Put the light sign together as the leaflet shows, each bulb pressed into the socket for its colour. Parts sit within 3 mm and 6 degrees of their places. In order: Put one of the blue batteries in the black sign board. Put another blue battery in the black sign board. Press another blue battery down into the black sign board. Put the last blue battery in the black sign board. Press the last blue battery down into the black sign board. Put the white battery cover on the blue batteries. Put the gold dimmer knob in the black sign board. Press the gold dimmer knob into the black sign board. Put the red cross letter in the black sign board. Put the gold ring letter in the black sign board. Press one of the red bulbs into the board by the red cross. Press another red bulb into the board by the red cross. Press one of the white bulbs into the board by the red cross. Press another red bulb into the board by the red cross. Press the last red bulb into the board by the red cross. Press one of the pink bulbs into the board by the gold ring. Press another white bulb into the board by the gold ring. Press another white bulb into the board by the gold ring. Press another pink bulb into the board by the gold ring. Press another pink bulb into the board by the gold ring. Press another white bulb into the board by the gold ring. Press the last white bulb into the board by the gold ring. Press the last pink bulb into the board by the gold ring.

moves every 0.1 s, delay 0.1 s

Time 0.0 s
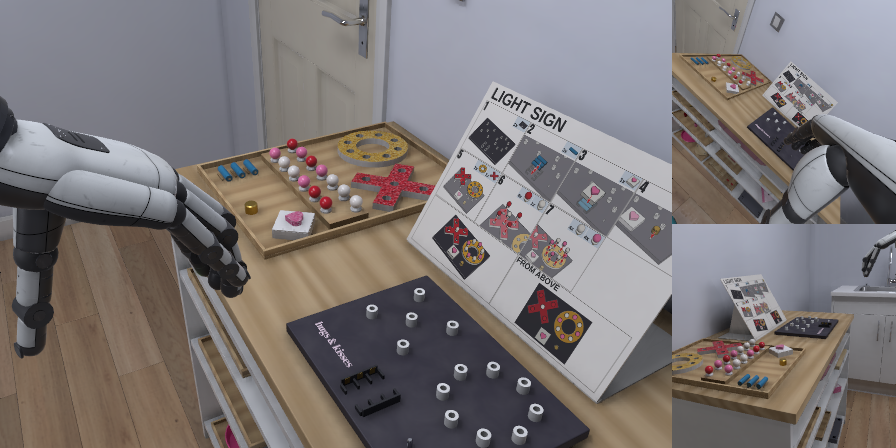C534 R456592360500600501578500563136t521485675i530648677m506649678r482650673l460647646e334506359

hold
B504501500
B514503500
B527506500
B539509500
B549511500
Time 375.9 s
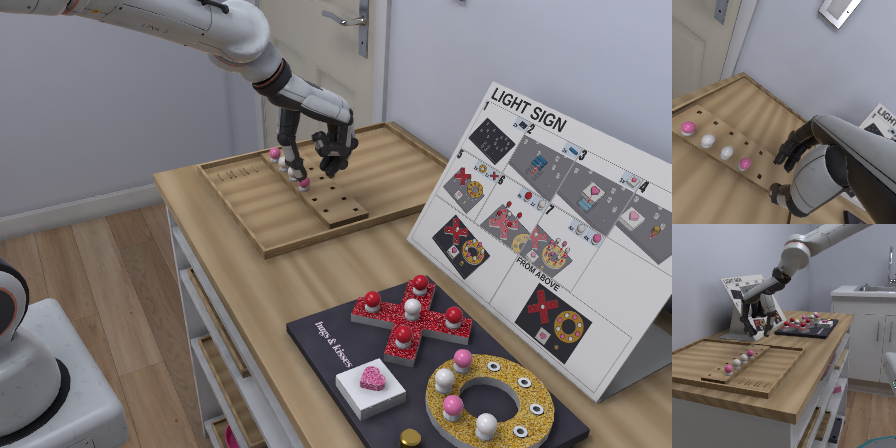C534 R491637507500600500588500548031t521540677i533592678m509592678r486557594l470556585e401535412

R487512529
R492514518
R496513508
R498507502
R500502499
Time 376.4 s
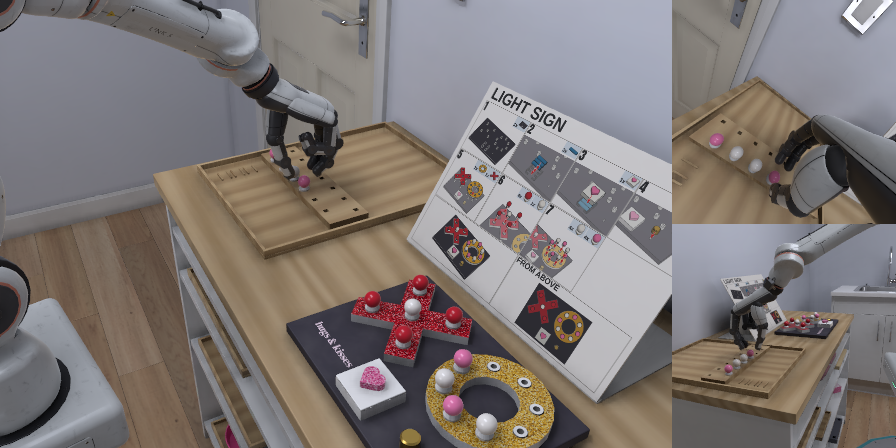C534 R485644519500600500587500549031t521540677i533592678m509592678r486557594l470556585e405538420

hold
hold
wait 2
R500499498
hold
R500499498
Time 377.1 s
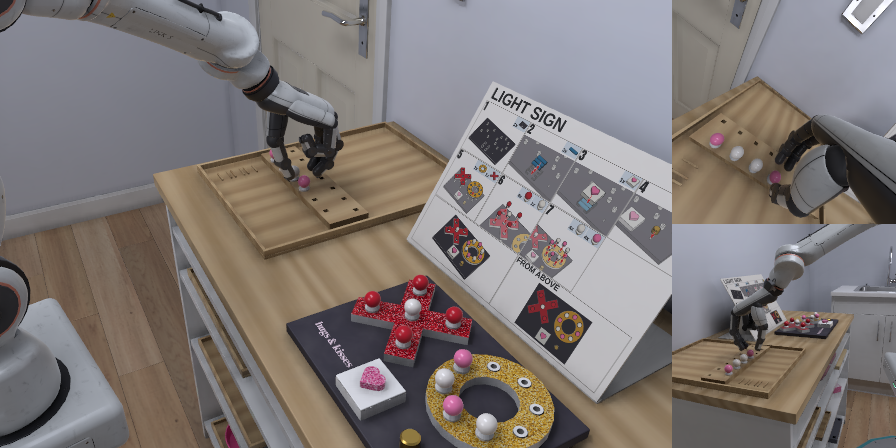C534 R485644519500600500587500549031t521540677i533592678m509592678r486557594l470556585e405538420

hold
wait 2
R500500499
R500502499
R500503499
R499504499
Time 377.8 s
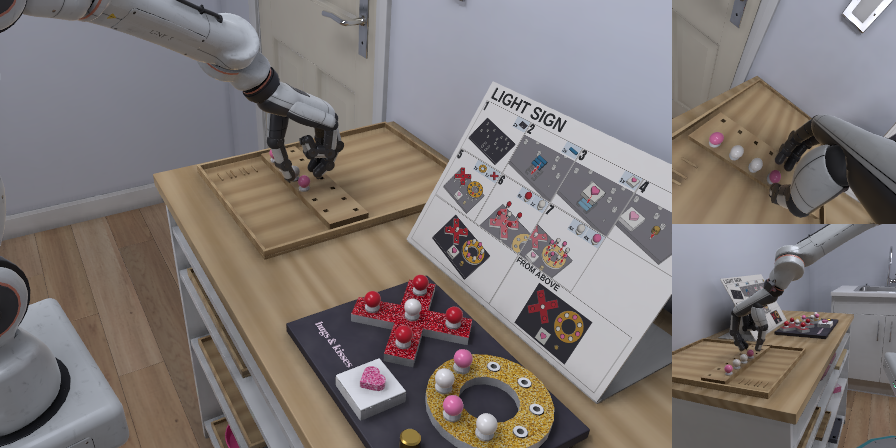C534 R486645519500600501587500549031t521540677i533592678m509592678r486557594l470556585e405538420

R499504499
R499505499
R500504499
R500503499
R500502499
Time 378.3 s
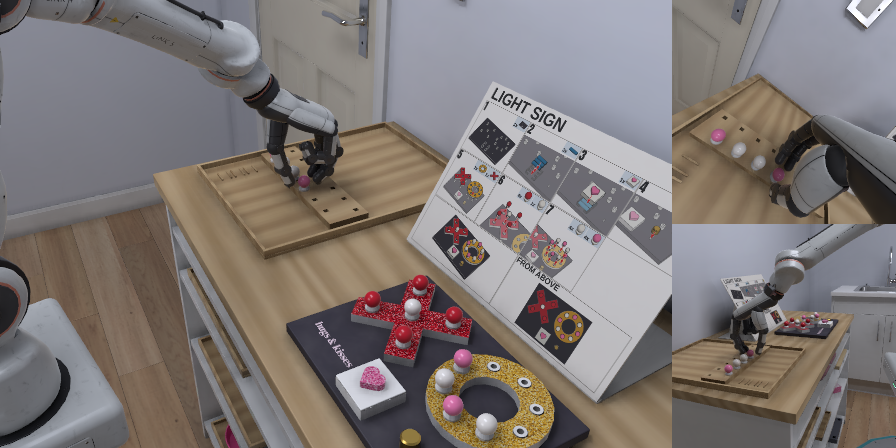C534 R485648519500600500587500549031t521540677i533592678m509592678r486557594l470556585e406538421

hold
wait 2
Rt500505500i500496500m500495500
hold
Rt500505500m500495500
Rt500504500i500496500m500495500
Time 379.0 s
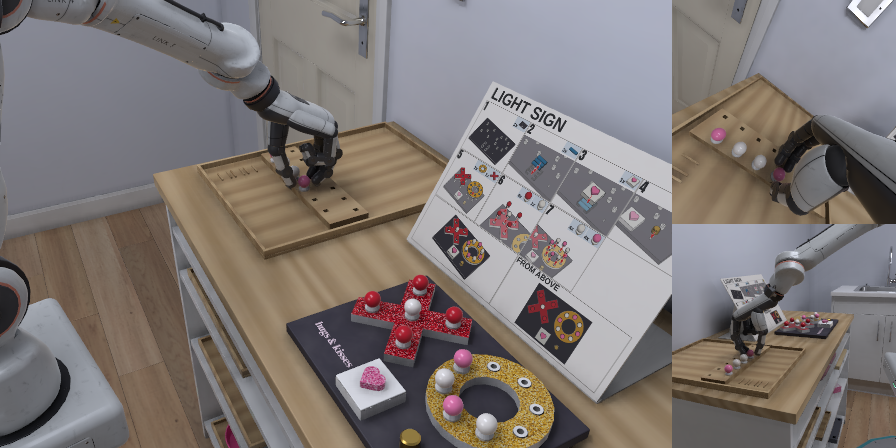C534 R485648519500600500587500549024t521543677i533589678m509588678r486557594l470556585e406538422

Rt500504500m500495500
Rt500504500i500496500m500495500
Rt501500500i500496500m500499500
Ri500496500
Rt501508498i500498499m500496498r500500499l500500499
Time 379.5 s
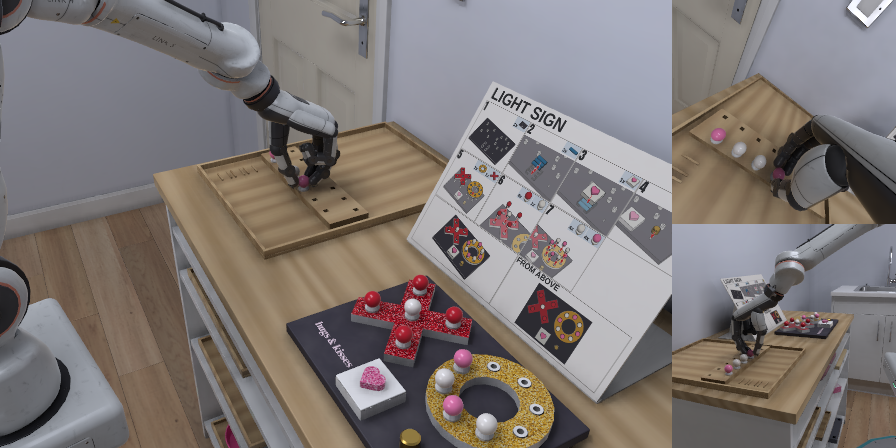C534 R486648519500600501587500549016t521547677i533585678m509583678r486557594l470556585e406538422

Rt501516495i499496498m500493497r500500496l501500496
Rt501518495i499495498m500492497l501501496
Rt501515495i499493498r500500496l501501496
Rr500500496l501501496
R500498500t500514496r500501496
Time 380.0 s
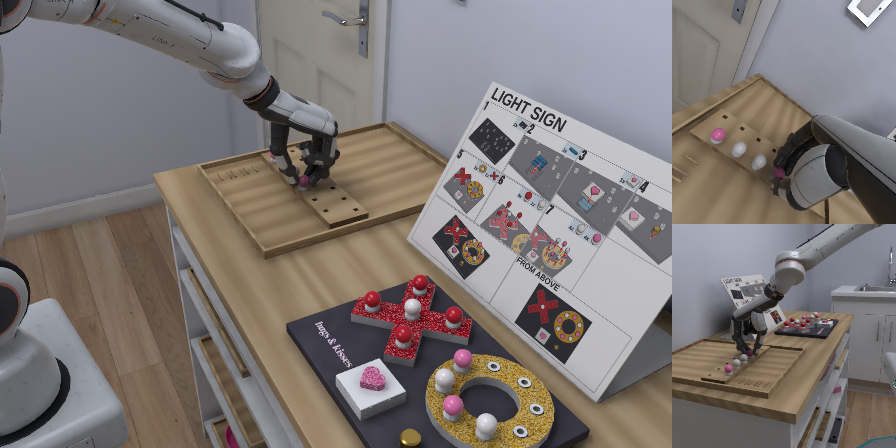C534 R485648519500600500587500549012t522550676i534585678m509582678r486557590l470556580e406538422

R500497500r500501496l500501497
R499495500r500501496l500501497
R499493499
R499493499r500501496l500501497
R500494499
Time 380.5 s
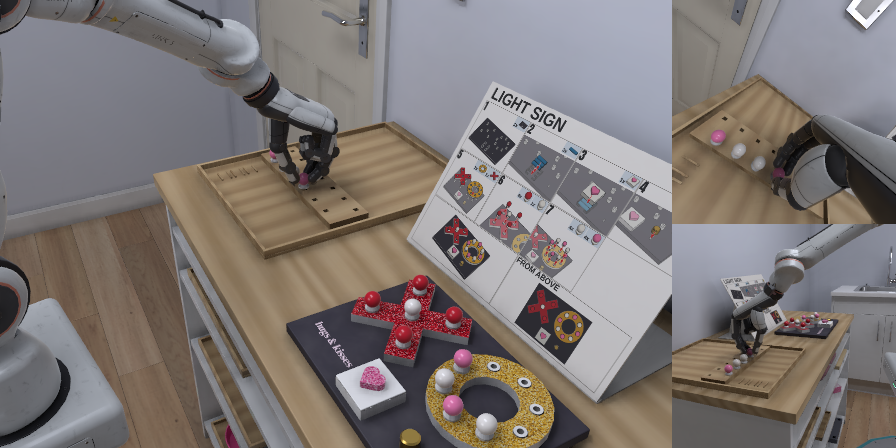C534 R485647519500600500587500549012t522550676i534584678m509582678r486558584l470558575e405538421

R500494499
R500494499r499502498l500501499
R500494499
R500494499
R500493499
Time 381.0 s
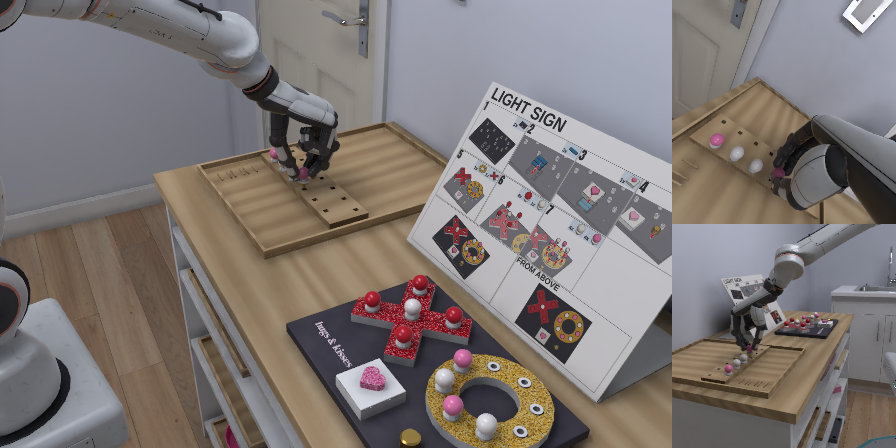C534 R485644519500600500587500549012t522550676i534584678m509582678r485560580l469560572e405538420

R500493499
R500493499
R500493499
R500493499
R500494499
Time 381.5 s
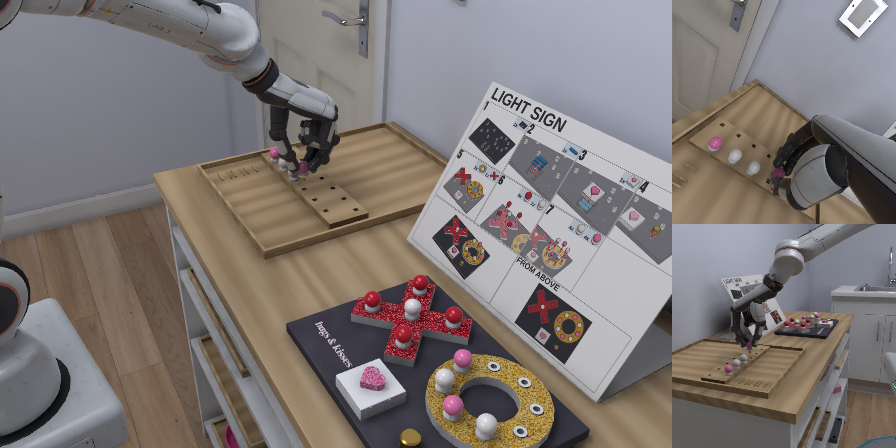C534 R486641519500600501587500549012t522550676i534584678m509582678r485560580l469560572e404537419

hold
hold
R502492492
R506486483
R512485471t501515495i498493497m499492496r500501499
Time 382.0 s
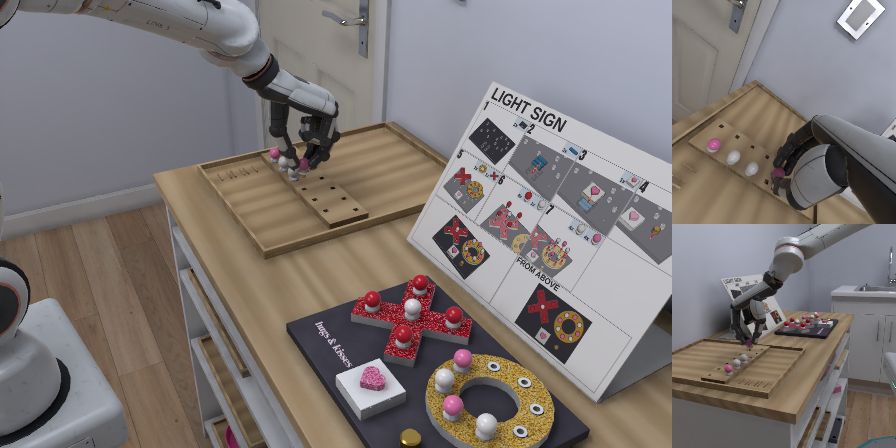C534 R486638518500600500587500549012t522550676i534584678m509582678r485560580l469560572e404537418

R517488461500499501500t501516495i498492497m499491496
R519489456500498501500t501517494
R519491454500497500500t501520494i498491497m500490496
R519494454500497500500i498490497
R520495455500497500500t501520493
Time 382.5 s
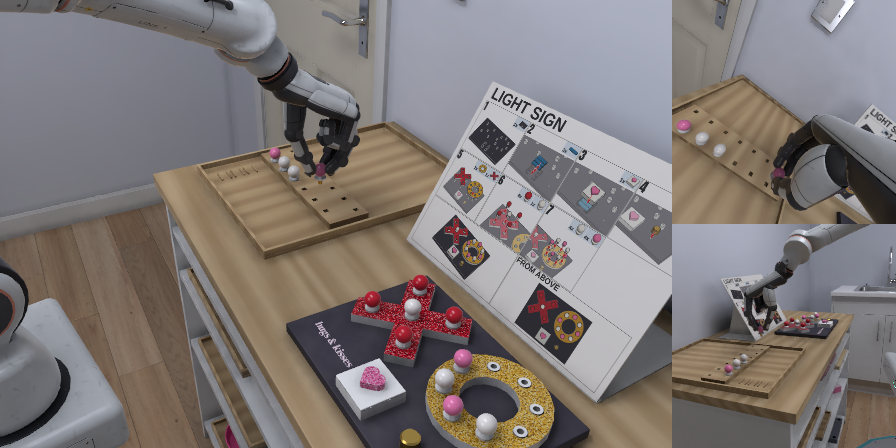C534 R495632498499600501586500551011t522550676i534584677m509582678r486561579l469560572e399534407

R521496454499497500500m499489495
R520497453499497500500
R520497454499497500500
R521497453499497499500
R521499454499497499500
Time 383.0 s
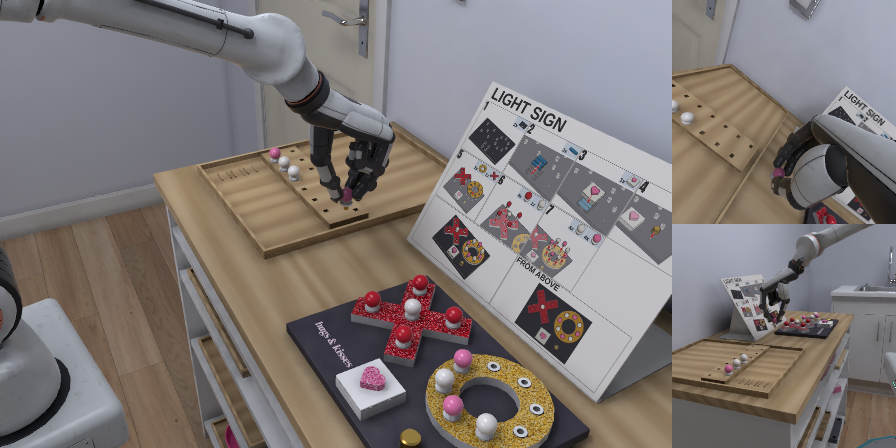C534 R507630474499600501582500557011t522551676i534584678m508582678r486561579l469560572e396534402

R521500453499496500500
R521499454499496500500
R521498454499497500500
R521499453499497500500
R520501454499497500500
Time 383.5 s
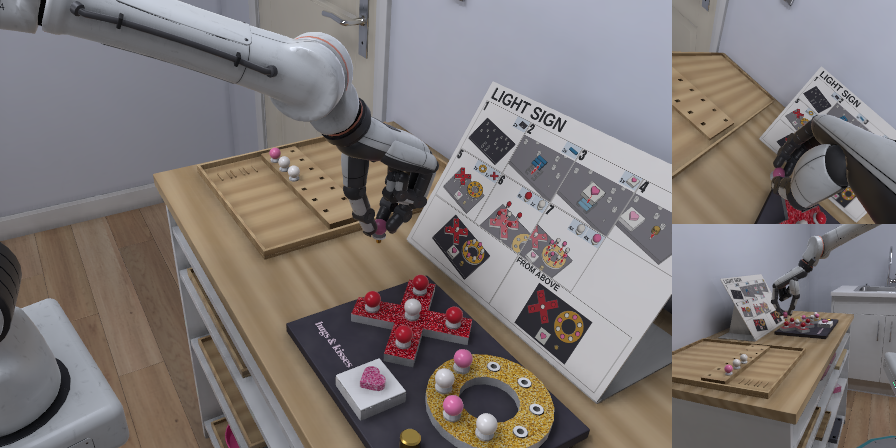C534 R519630449499600501578500562011t522551676i534584678m508582678r486561579l469560572e399534400

R520500455499497500500
R520500456500497500500
R521500455500497500500t500519493i498489496
R521500454499497500500
R521500455499497500500
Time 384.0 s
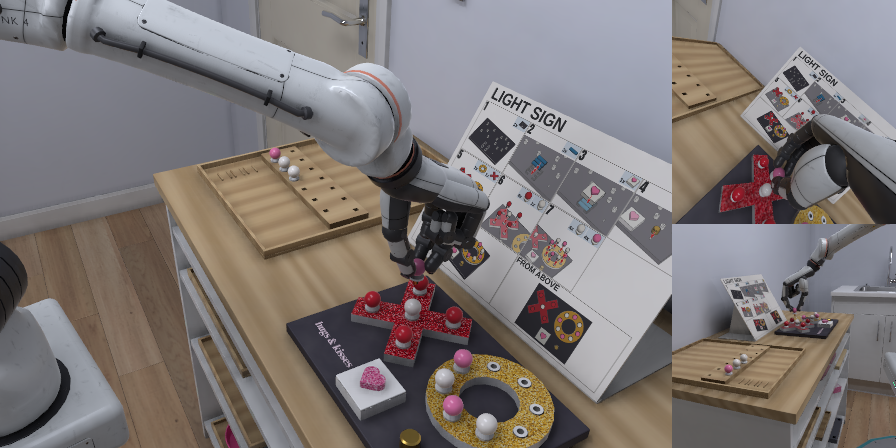C534 R531630424499600502574500567011t522551676i534584678m508582678r486561579l469560572e410536398

R520501456499497500500
R519501457499497500500
R519500456499497500500
R520500455500497499500
R520500453500498499500
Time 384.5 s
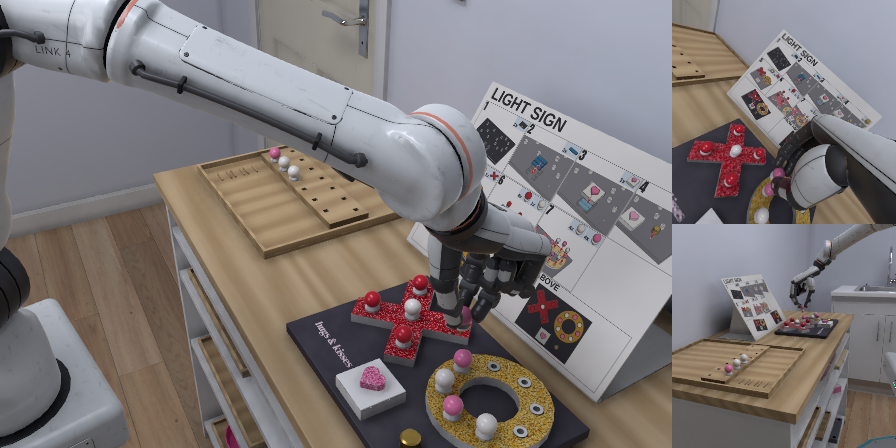C534 R542630400499600501570500572011t522550676i533584677m508581678r486561579l469560572e424540391

R520502454499499500500
R519506457
R516512464
R511516474
R505517487
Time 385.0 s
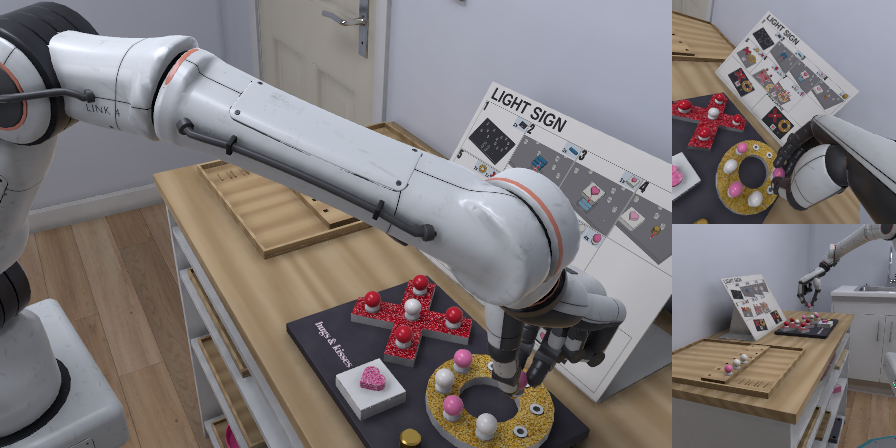C534 R553633376499600501568500573011t522550676i533584677m508581678r486561579l469560572e438549381

R502515496t499519494m500490496
R500508500
hold
hold
R498499501
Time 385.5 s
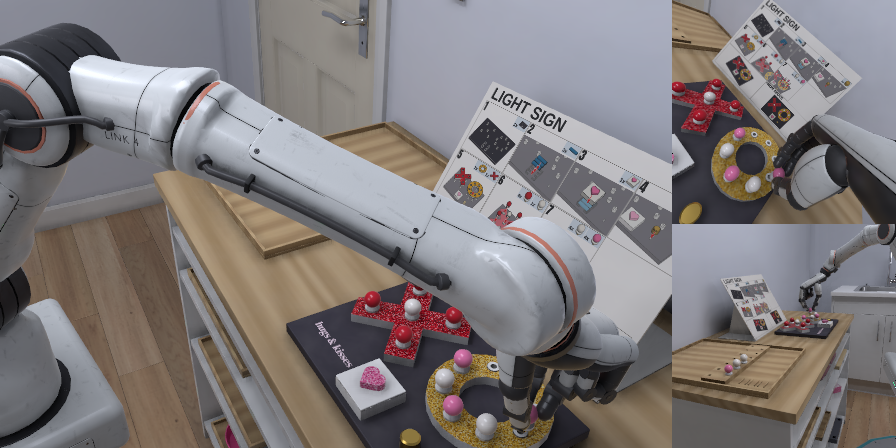C534 R555640372499600500568500573011t521550676i534584677m509581678r486561579l469560572e441552379

hold
R499499501
R499500501
R499501502
R499502502
R499502502
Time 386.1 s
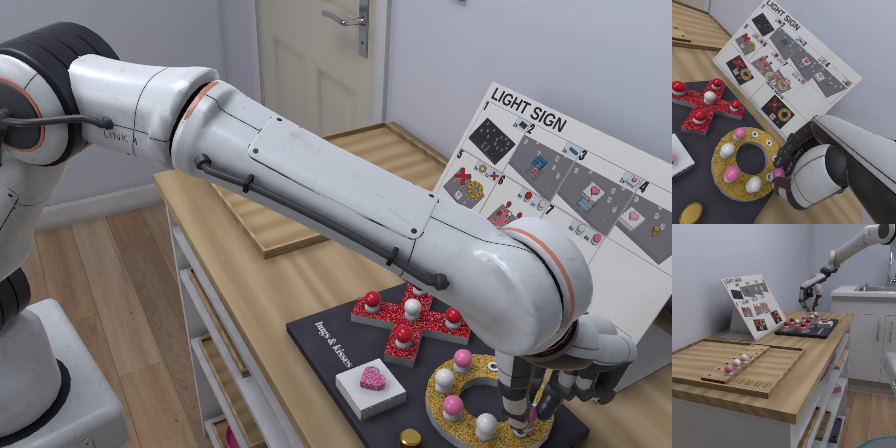C534 R555641373499600500568500573011t521550676i534584677m509581678r486561579l469560572e441552379

hold
R498500500
R498500500
hold
hold
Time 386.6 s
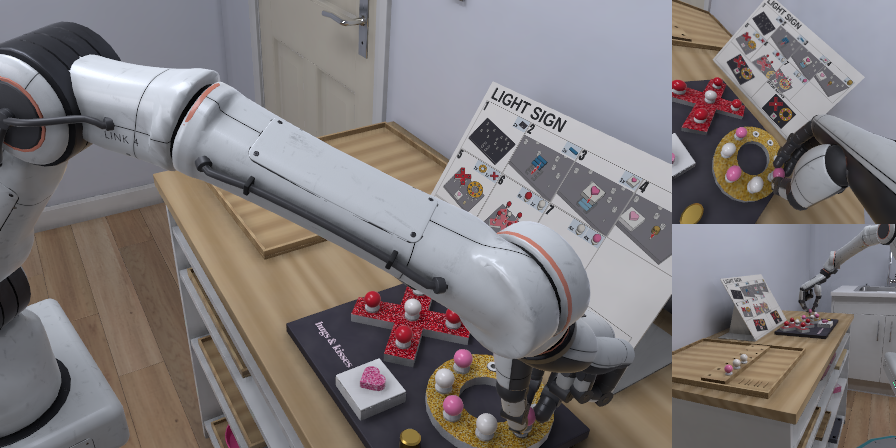C534 R555642373499600500568500573011t521550676i534584677m509581678r486561579l469560572e441552379

hold
hold
R499498501
R498498502
hold
R499499501
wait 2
R499500500t500525491i498487495m500488494
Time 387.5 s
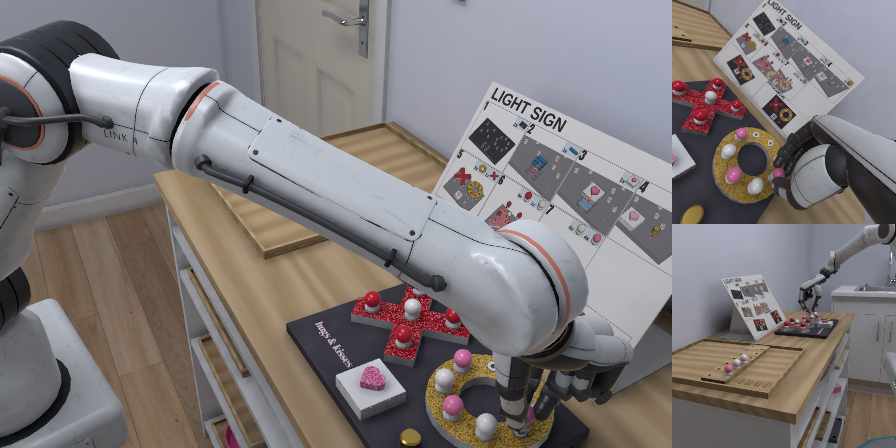C534 R555642373499600500568500573011t521550676i534584677m509581678r486561579l469560572e441552380

R499501500t500526490m500487493
R499502501
R499503501t500527490m499487494
R498503501
R498503500
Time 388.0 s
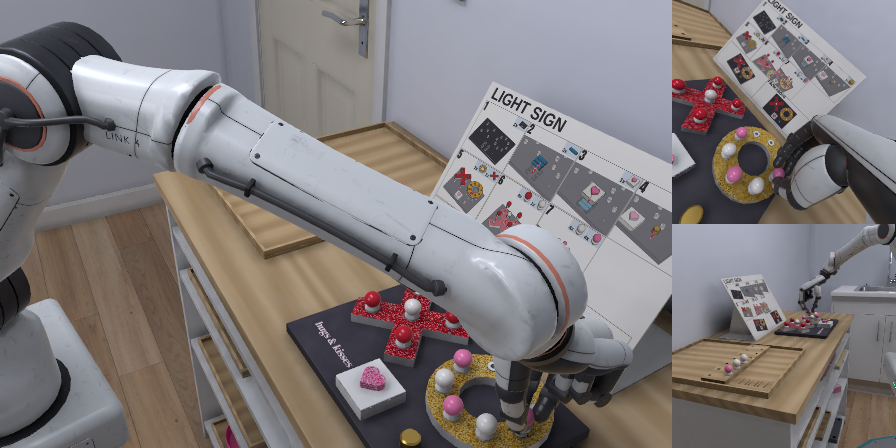C534 R555643373499600500568500573010t521551676i534583677m509581677r486561579l469560572e441552380

R498503500
hold
hold
R499502500
R499503500
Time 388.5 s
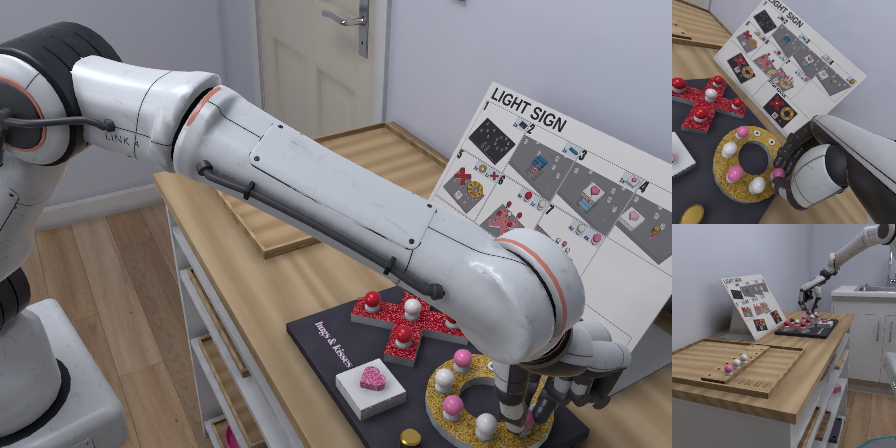C534 R555643373500600500568500573010t521551676i534583677m509581677r486561579l469560572e441552379

hold
hold
R498501501
R499501500
hold
R499500499
